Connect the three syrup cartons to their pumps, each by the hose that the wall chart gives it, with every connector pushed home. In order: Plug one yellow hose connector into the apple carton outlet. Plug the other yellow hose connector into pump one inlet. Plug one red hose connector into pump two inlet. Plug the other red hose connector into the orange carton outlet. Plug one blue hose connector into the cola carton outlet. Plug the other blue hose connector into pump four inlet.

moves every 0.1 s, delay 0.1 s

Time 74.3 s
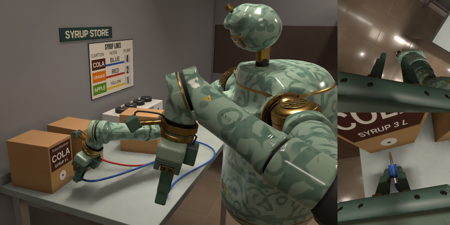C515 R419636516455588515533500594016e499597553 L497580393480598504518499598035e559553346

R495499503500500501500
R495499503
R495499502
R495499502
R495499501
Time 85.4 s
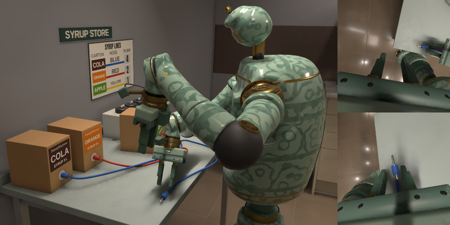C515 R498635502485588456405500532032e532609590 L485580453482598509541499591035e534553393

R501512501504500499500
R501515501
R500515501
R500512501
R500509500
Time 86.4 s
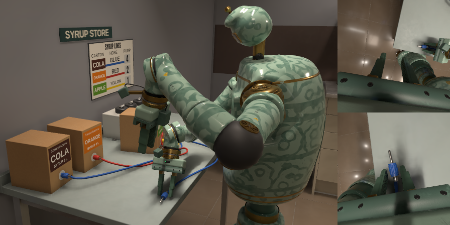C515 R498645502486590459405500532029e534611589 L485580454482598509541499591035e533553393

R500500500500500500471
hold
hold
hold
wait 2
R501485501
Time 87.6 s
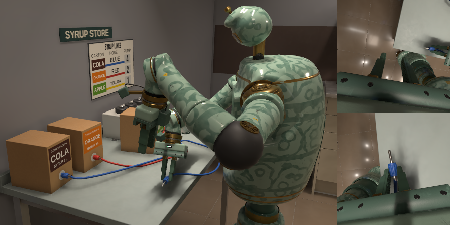C515 R500629508488590458404500529016e529605595 L485580453482598509541499591035e534553393

R520485558501489497500e510490553
R521493560501488497500e518491556
R522497561501488497500e525491557
R522497562501489497500e530489556
R522497562501489498500e534486553
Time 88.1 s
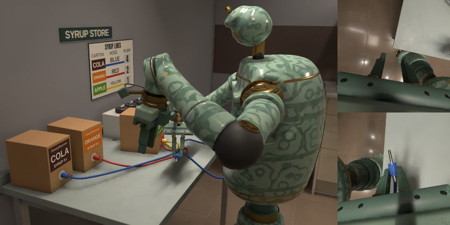C515 R511621536498590457401503511016e536600621 L485580454482598509541499591035e534552393

R522498562501488498500e538482551
R522498562502487497500e542479547
R522498562502487497500e545475543
R522499562501490498500e550471541
R522500562e556466538
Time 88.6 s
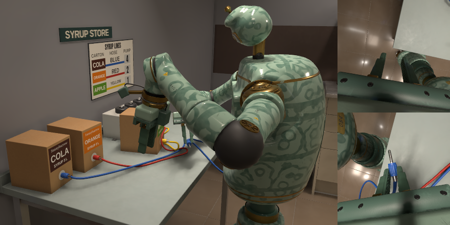C515 R524620568510591460401507490016e558591646 L485580454481598509541499591035e534552393

R521500562500504499500
R521501560500511499500
R520503554500516500500
R517503548500518501500e540391507
R515502547500520502500e529398492
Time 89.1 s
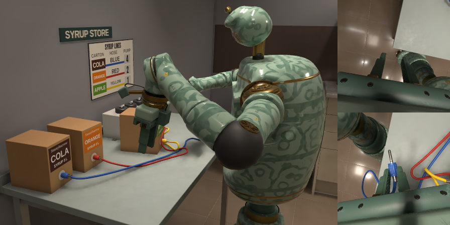C515 R536620598508590458400508500016e590561662 L485580454482598509541499591035e533553393

R516502554499526502500e531419482
R518503560499529502500
R519504563500530503500
R520504562500530502500
R519504561500530502500
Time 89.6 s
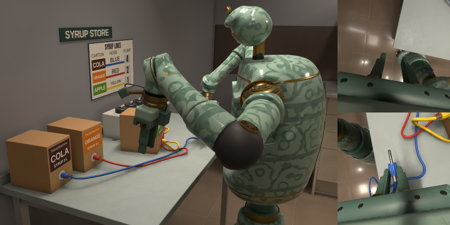C515 R545622625485590459410505544016e606523654 L485580454482598509541499591035e534553393

R515504560501530502500
R508505559501530502500e522508495
R497504557501530501500e516516500
R485504555501530501500e505519505
R472504551501530501500e491517510
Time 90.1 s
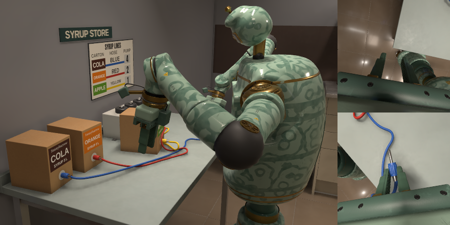C515 R552624656462589474446502584016e619525649 L485580454481598509541499591035e534553393

R460504547501530501500
R452503543501530500500
R448503541501529500500
R446504539501528501500
R446505537501527501500
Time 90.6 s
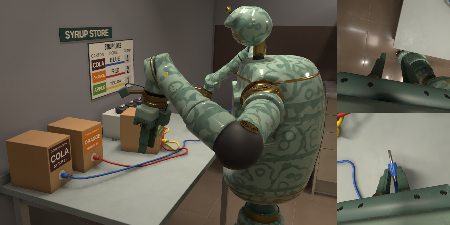C515 R533626682455589498497501600016e607531656 L485580454482598509541499591035e533553393

R446508535501525501500
R447512533501522501500
R455515530501518501500
R468516523501512501500
R479514513501506501500
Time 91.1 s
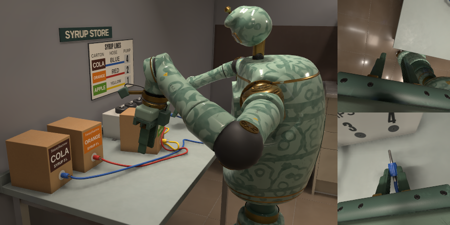C515 R507632700457589516535500594016e592557662 L485580454482598509541499591035e533553393

R489507504
R496502500
hold
hold
hold
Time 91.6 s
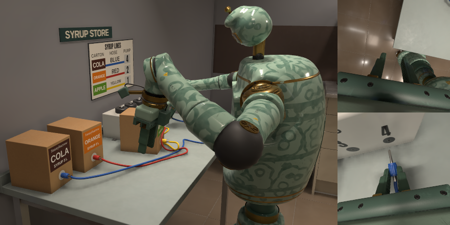C515 R502635704457588519540499592016e587570660 L485580454482598509541499591035e533553393

hold
hold
R500500499
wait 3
R500499500
R498500501499501499500
R497500503499501498500
R496501504499500498500
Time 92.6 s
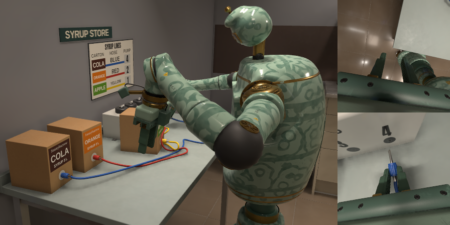C515 R501635704458589519541500591016e587571660 L485580454482598509541499591035e533553393

R496500503499500498500
R497500503499500498500
R497501503500500497500
R496501503500500498500
R495500502
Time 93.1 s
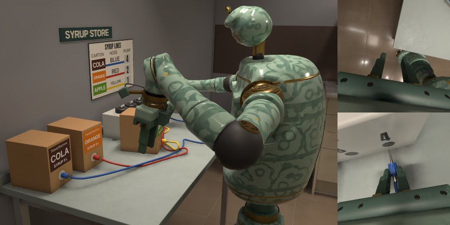C515 R499636706461591517541500591016e581575659 L485580454482598509541499591035e533553393

R495499503
R495499502
R495499502
R494499502
R495500502
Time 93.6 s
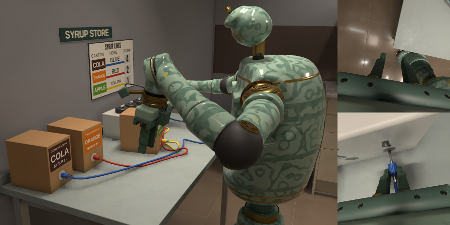C515 R497636707462591517541500591016e577577658 L485580454482598509541499591035e533553393

R494500502
R494500502
R494500501
R494500502
R493501502
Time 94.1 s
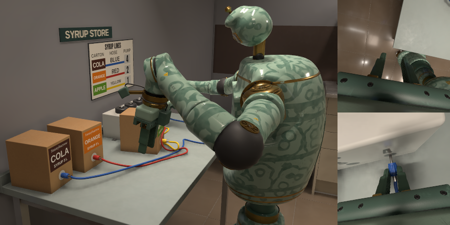C515 R494636709462591517541500591016e573578657 L485580453481598509541499591035e533553393

R492501502
R493500502
R492501502
R490501503
R489501504
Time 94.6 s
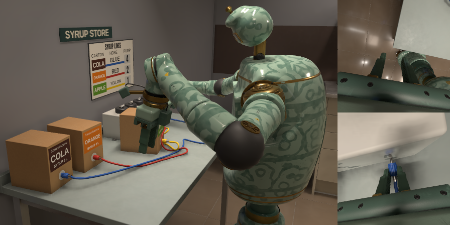C515 R493636710463591517541499591016e569579655 L485580453481598509541499591035e533553393

R487501504
R488501503
R490501502
R490501503
R488501503
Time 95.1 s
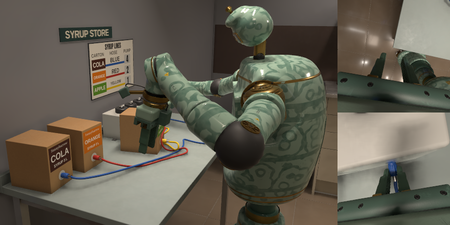C515 R490636711463591517541499591016e564579654 L486580453481598509541499591035e533553393

R486501504
R498502502500500500500
hold
hold
R496502501
